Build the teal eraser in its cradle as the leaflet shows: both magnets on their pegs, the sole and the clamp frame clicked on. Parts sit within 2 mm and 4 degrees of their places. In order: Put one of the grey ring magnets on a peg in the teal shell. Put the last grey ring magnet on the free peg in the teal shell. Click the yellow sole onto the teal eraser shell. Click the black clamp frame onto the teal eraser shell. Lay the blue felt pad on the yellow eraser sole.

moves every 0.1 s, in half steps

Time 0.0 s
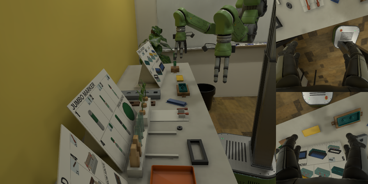C522 R568579603500600500460500408126t518426647i518574647m482574647r482426647e639544616 L590579479500600500540500592126t518574647i518426647m482426647r482574647e640542533

R503498500 L503498500
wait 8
R503500503
R507500512500496500500t500506500i500494500m500494500r500506500
R513502523500494500500t500512500i500489500m500489500r500511500
R520504535500492500500t500511500i500489500m500489500r500511500
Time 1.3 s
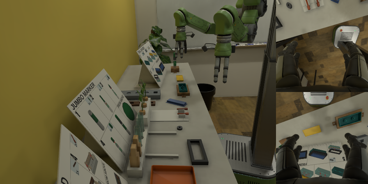C522 R569579605500600500462500408119t518432647i518568647m482568647r482432647e640544617 L590579479500600500540500592126t518574647i518426647m482426647r482574647e640542533

R524506545500492500500t500509499i500489499m500489499r500511499
R527506550500492500500t500506500i500489500m500489500r500511500
R527506550500492500500t500505500i500489500m500489500r500511500
R526506548500492500500t500505500i500488500m500488500r500512500
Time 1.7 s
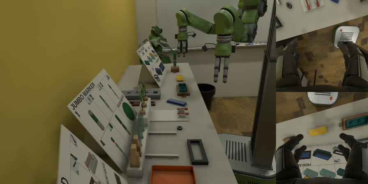C522 R574580615500600500468500405096t518442647i518554647m482554647r482446647e646545621 L590579479500600500540500592126t518574647i518426647m482426647r482574647e640542532

R525508547500494500500t500507500i500489498m500489498r500511498
R525508547500494500500t500508500i500489494m500489494r500511494
R524506545502492499500t500509500i500488488m500488488r500512488
R519502533502492499500t500509498i500488486m500488486r500512486
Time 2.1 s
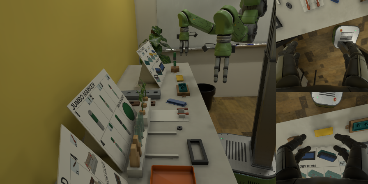C522 R579582625500600500473500404071t518451647i518539641m482539641r482461641e651546624 L590579479500600500540500592126t518574647i518426647m482426647r482574647e640542532

R512500518500492500500t500509494i500489489m500489489r500511489
R506500508t500509491i500491495m500491495r500509495
Rt500509488i500497499m500497499r500503499
Rt500511489i500496500m500496500r500504500
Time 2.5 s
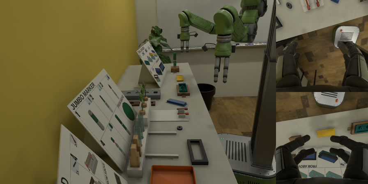C522 R580582628500600499476499403048t518464638i518527631m482527631r482473631e653546625 L590579479500600500540500592126t518574647i518426647m482426647r482574647e640542532

Rt500509493i500498500m500498500r500502500
R503498500t500507498i500499500m500499500r500501500
Rt500499502i500493497m500493497r500507497
Rt500502500i500499500m500499500r500501500
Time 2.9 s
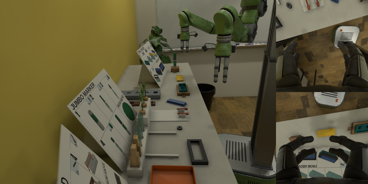C522 R580582628500600500476500403036t518473632i518525631m482525631r482475631e653546625 L590579479500600500540500592126t518574647i518426647m482426647r482574647e640542532

B501502501
Rt500503498i500503501m500503501r500497501 B505507503
B510514506
B515521509
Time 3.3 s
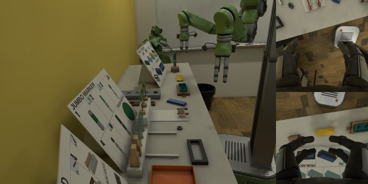C522 R578582626499600499477499403034t518475631i518525631m482525631r482475631e649546623 L589578477499600500540500592126t518574647i518426647m482426647r482574647e637542530

B520528512
B525535515
B529541518
B532546520
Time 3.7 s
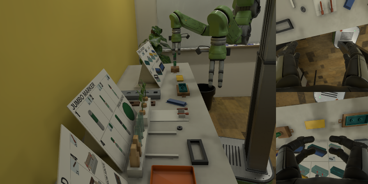C522 R562582614500600499481499402035t518475631i518525631m482525631r482475631e632546612 L579578466500600500536500593126t518574647i518426647m482426647r482574647e623542519

B534550521
B537554523
B538556524
B539558525
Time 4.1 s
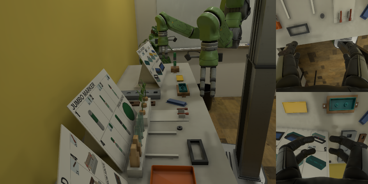C522 R537582592500600499487499401035t518475631i518525631m482525631r482475631e606546594 L563579445500600500530500595126t518574647i518426647m482426647r482574647e604542501

B540558525
B540557525
B539556524
B537554523
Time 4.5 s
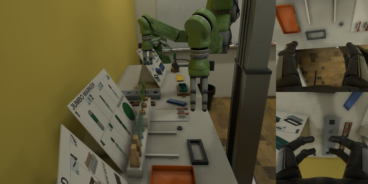C522 R510582565500600500495500400035t518475631i518525631m482525631r482475631e579546572 L547579420500600500523500597126t518574647i518426647m482426647r482574647e584542479

B534550522
B531545520
B528540517
B524534515
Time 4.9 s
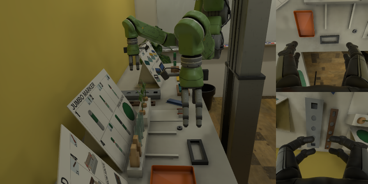C522 R489582540500600500501500400035t518475631i518525631m482525631r482475631e558546554 L535579398500600500516500599126t518574647i518426647m482426647r482574647e569542461

B520528512
B515521509
B509514506
B504506503
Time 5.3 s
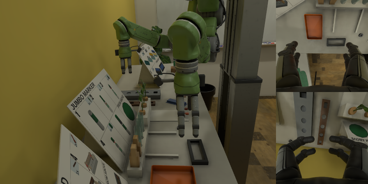C522 R478582526500600500505500400035t518475631i518525631m482525631r482475631e549546544 L529579386500600500513500599126t518574647i518426647m482426647r482574647e562542452

hold
hold
hold
hold
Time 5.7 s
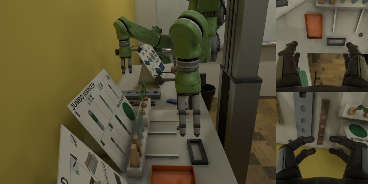C522 R478582527500600499505499400035t518475631i518525631m482525631r482475631e549546544 L530578387500600500513500599126t518574647i518426647m482426647r482574647e562542452

hold
hold
hold
hold
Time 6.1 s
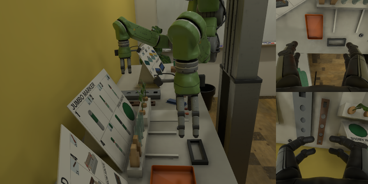C522 R477582526500600500505500400035t518475631i518525631m482525631r482475631e548546544 L529579386500600500513500599126t518574647i518426647m482426647r482574647e562542451

hold
R498506514
R491514528e499502508
R487522544e500498513
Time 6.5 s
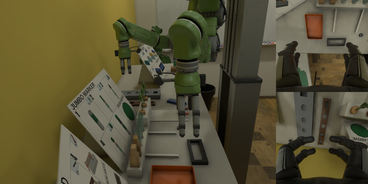C522 R477583528500600500505500400035t518475631i518525631m482525631r482475631e548547544 L530579386500600500513500599126t518574647i518426647m482426647r482574647e562542451

R482528558e498504517
R478538574e492510519
R472542587
R468544595
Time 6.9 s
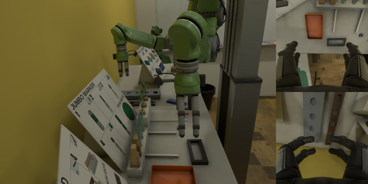C522 R472592544501600499505499400035t518475631i518525631m482525631r482475631e546548548 L529579386500600500513500599126t518574647i518426647m482426647r482574647e562542451

R467544596
R468550598
R468554598
R468554595
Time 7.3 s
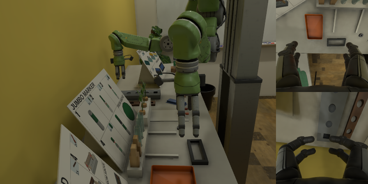C522 R465601562501600499505499400035t518475631i518525631m482525631r482475631e539550555 L529579386500600500513500599126t518574647i518426647m482426647r482574647e562542451

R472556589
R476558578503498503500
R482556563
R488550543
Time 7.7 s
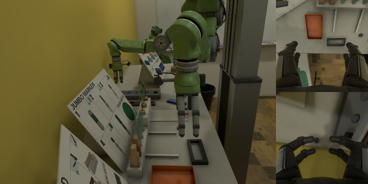C522 R458615581501600499505499400035t518475631i518525631m482525631r482475631e532549562 L529579387500600500513500599126t518574647i518426647m482426647r482574647e562542451

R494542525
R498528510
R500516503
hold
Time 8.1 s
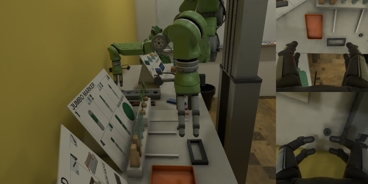C522 R457622585500600500506500400035t518475631i518525631m482525631r482475631e530549563 L529579387500600500513500599126t518574647i518426647m482426647r482574647e562542451

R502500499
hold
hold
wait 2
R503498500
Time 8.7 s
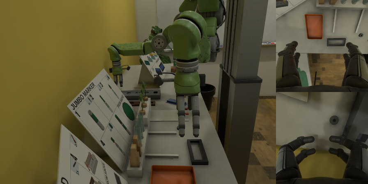C522 R457622585500600500506500400035t518475631i518525631m482525631r482475631e531549563 L529579386500600500513500599126t518574647i518426647m482426647r482574647e562542451

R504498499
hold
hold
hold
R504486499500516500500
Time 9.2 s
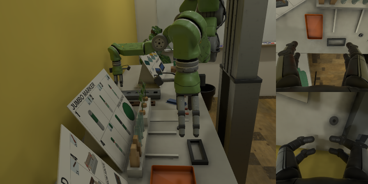C522 R457622585500600500506500400035t518475631i518525631m482525631r482475631e531549563 L529579386500600500513500599126t518574647i518426647m482426647r482574647e562542451

R510476500501534502500
R516474497500552503500
R525480493500568503500
R526486494503576503500
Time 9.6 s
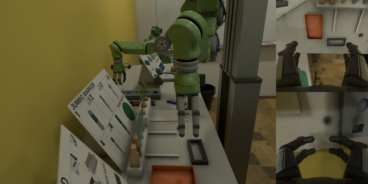C522 R460617584498600501469500405035t518475631i518525631m482525631r482475631e536551562 L529579386500600500513500599126t518574647i518426647m482426647r482574647e562542451

R529494495503578503500
R529498495501580502500
R531500493501580502500
R529504492501580502500
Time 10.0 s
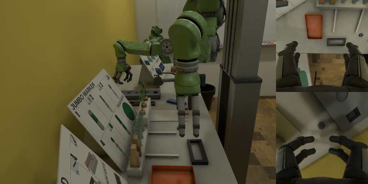C522 R465617583497600503426500433035t518475631i518525631m482525631r482475631e542555559 L530579386500600500513500599126t518574647i518426647m482426647r482574647e562542451

R528510493503580500500
R523516494503570500500
R517520496503558500500
R512518498503542500500
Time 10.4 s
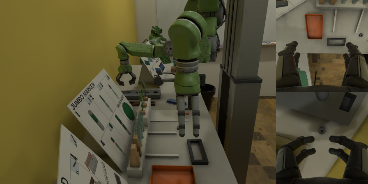C522 R471620582500600507401500487035t518475631i518525631m482525631r482475631e546557558 L530579386500600500513500599126t518574647i518426647m482426647r482574647e562542451

R507514499501528502500
R502506499500514500500
R502502499500504500500
hold
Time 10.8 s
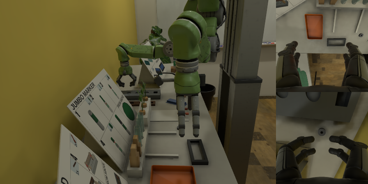C522 R471622582500600507400500500035t518475631i518525631m482525631r482475631e546558557 L529579386500600500513500599126t518574647i518426647m482426647r482574647e562542451

hold
R503510500
R501524502
R501536502
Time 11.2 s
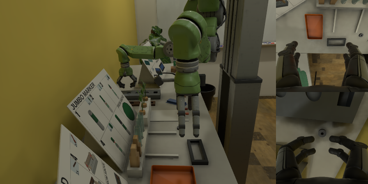C522 R472625582500600507400500500035t518475631i518525631m482525631r482475631e546558558 L530579386500600500513500599126t518574647i518426647m482426647r482574647e562542451

R501542502
R501534502
R500520500
R503508500
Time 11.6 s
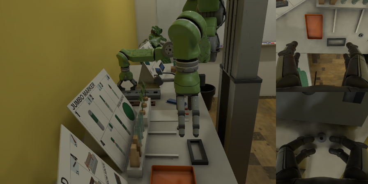C522 R471632582501600507400501500035t518475631i518525631m482525631r482475631e545559558 L529579387500600500513500599126t518574647i518426647m482426647r482574647e562542451

R503502500
hold
hold
Rt500503500i500498501m500497500r500503500
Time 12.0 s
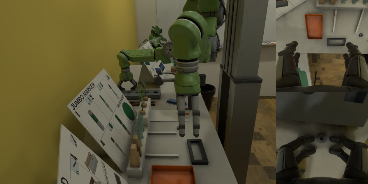C522 R471632582500600507400500500034t518475630i518525630m482525631r482475631e545559558 L530579386500600500513500599126t518574647i518426647m482426647r482574647e562542451

Rt500506500i500492500m500495500r500505500
Ri500495500
Ri500495500m500495500r500505500
Ri500496500m500495500r500505500
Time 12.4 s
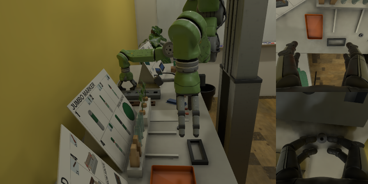C522 R471632582500600507400500500023t518481630i518520630m482520631r482480631e545559558 L529579386500600500513500599126t518574647i518426647m482426647r482574647e562542451

Rt500501500i500496501m500495500r500505500
Rt500497500i500500501m500499500r500501500
Rt500503498i500493497m500493496r500507496
Rt500509494i500485491m500486491r500514491
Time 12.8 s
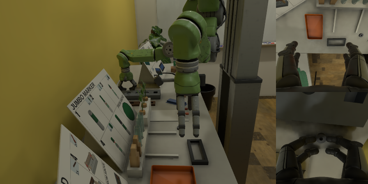C522 R471632582500600507400500500020t518480630i518517630m482514629r482486629e545559558 L529579386500600500513500599126t518574647i518426647m482426647r482574647e562542451

Rt500514493i500480488m500481488r500519488
Rt500511494i500483490m500488493r500512493
Rt500513495i500482491m500492498r500508498
Rt500511496i500485494m500495500r500505500
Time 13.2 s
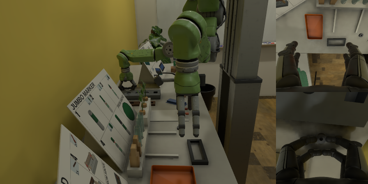C522 R471633582500600507400500500018t518482629i518516629m482507625r482493625e545559558 L529579386500600500513500599126t518574647i518426647m482426647r482574647e562542451

Rt500507498i500489496m500498501r500502501 L500500500t500497500i500503500m500503500r500497500
R501492502t500505498i500491497m500501501r500499501 L491508502t500492500i500509500m500509500r500491500
R503482500500498500500t500503499i500493498m500503502r500497502 L483518504t500488500i500512500m500512500r500488500e499508498
R503462497498484501500t500503499i500495498m500504502r500496502e502498499 L471530503t500489500i500511500m500511500r500489500e497508497
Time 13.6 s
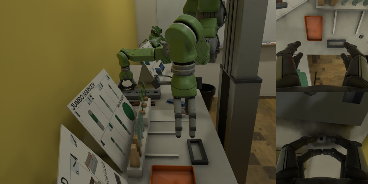C522 R472630582500600507400500498019t518481631i518517631m482508627r482492628e546559558 L526581387500600500513500599112t518564647i518436647m482436647r482564647e562543451

R506446495498468501500t500502499i500496498m500505502r500495502e513502497 L464536500t500492500i500511500m500511500r500489500e495512494
R509434482497452500500t500502499e516502495 L463540502t500494500i500511500m500511500r500489500
R514430466499440498500i500497498m500504501r500497501e518496491 L463540502t500495500i500511500m500511500r500489500
R520438448497434497500t500502499i500497499m500503501r500497501e523496484 L464540500t500495500i500511500m500511500r500489500
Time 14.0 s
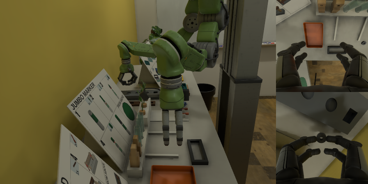C522 R473616577497600506408499461020t518481631i518517631m482513629r482488629e550559556 L518590387501600500513500599090t518556647i518449647m482449647r482551647e560547449

R527452435497434497500t500501499i500498499 L466536499t500493500i500511500m500511500r500489500
R528466426496432498500 L470530501t500492500i500511500m500511500r500489500
R528476423496432495500i500497499 L477524500t500491500i500512500m500512500r500488500
R530482422496432495500t500503499i500495498m500498500r500502500 L488514502t500491500i500512500m500512500r500488500
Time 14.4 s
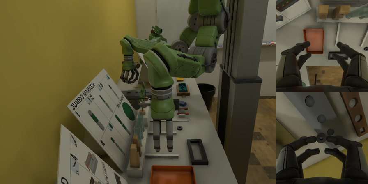C522 R478609563497600503433500425021t518481631i518517631m482514630r482486630e556558552 L512597387501600500513500599071t518547647i518460647m482460647r482540647e558551447

R528486423496434495500t500504498i500494497m500497499r500503499 Lt500491500i500512500m500512500r500488500
R526490427497438497500t500505498i500493496m500496498r500504498 Lt500492500i500511500m500511500r500489500
R525492436497444497500i500494497m500497499 Lt500489500i500506500m500506500r500494500
R521494450497458497500t500504499m500499500r500501500 Lt500488500i500504500m500504500r500496500
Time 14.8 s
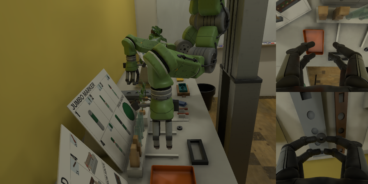C522 R484607545499600500478500403019t518481631i518516630m482510628r482490628e561558549 L512597387500600500513500599045t518534647i518473647m482473647r482527647e558551447

R515494465499472498500t500503499i500495499m500501501r500499501 Lt500498499i500503499m500503499r500497499
R507496484499486498500i500496499m500502501r500498501 Lt500494498i500512497m500512497r500488497
Rt500502499i500497499m500503501r500498501 Lt500497500i500501500m500501500r500499500
Rr500498501 Li500498501m500498501r500502501
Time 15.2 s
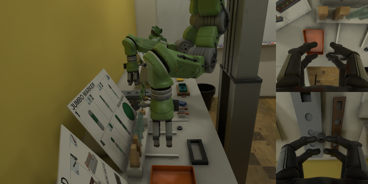C522 R486606542500600500486500401020t518481631i518517631m482512629r482488629e562557549 L512597387500600500513500599032t518528646i518480645m482480645r482520645e558551447

Ri500498499m500502501r500498501 Lt500500501i500495501m500495501r500505501
R503498500r500498501 Lt500498500i500497500m500497500r500503500
Rt500501499m500501501
L503498500i500499500m500499500r500501500
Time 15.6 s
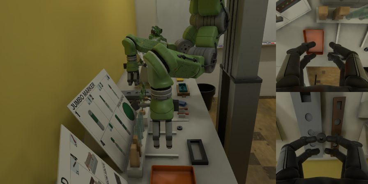C522 R486606542500600500486500401021t518481631i518517631m482514630r482486630e562557549 L512597387500600500513500599035t518526647i518475646m482475646r482525646e558551447

L504496502
Rt500503499i500496498m500499499r500501499
Ri500495498m500498499r500502499
Rt500504499i500494498m500497499r500503499
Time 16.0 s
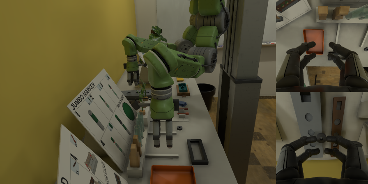C522 R486606542500600500486500401020t518481631i518517631m482513630r482487629e562557549 L512597387500600500513500599035t518526647i518475646m482475646r482525646e558551447

L503500500
B498499500
Ri500495498m500501500r500500501 B491495500
Rt500503499i500496499r500499501 B481490501
